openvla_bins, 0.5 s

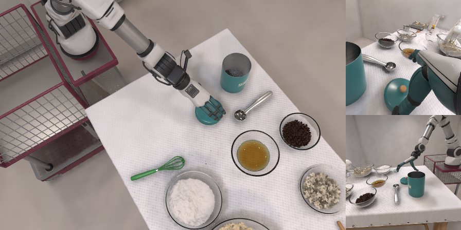R 133 -60 1118, 42 18 89, 60 68 -42, 96, tips 16 -36 106, 21 130 107, 4 131 108, -13 131 104. Camera 1975, -7 -37 -93

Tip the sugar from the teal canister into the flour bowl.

126 97 116 163 192 124 255 128 128 128 128 128 128 128 128 128 128 128 128
